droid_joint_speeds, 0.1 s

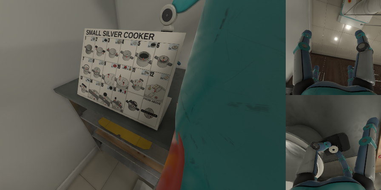R joints 8 107 -41 105 100 -53 -111, 288 -584 95, 0 0 -100, -48 88 0, 22, tips 0 -18 123, 93 0 112, 0 18 123, -96 0 109. L joints 63 82 -69 140 -95 80 -48, 299 297 166, 0 0 -100, -50 -87 0, 126, tips 0 73 123, 73 0 123, 0 -73 123, -73 0 123. Torso joints 505. Base. Head -60 38. Camera 119 -75 291, 39 -68 -62, -87 -50 0

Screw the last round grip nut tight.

[0.00, -0.01, 0.00, -0.01, 0.00, 0.01, -0.01, 0.86, 0.000, 0.050, -0.007, 0.000, 0.000, 0.000, 0.000, -0.005, -0.012, 0.000, 0.000, 0.000, 0.00, -0.01, 0.00, 0.00, 0.00, 0.00, 0.00, 0.00, 0.000, 0.000, 0.000, 0.000, 0.000, 0.000, 0.000, 0.000, 0.000, 0.000, 0.000, 0.000, 0.000, 0.000, 0.000, 0.00, 0.00, 0.00]
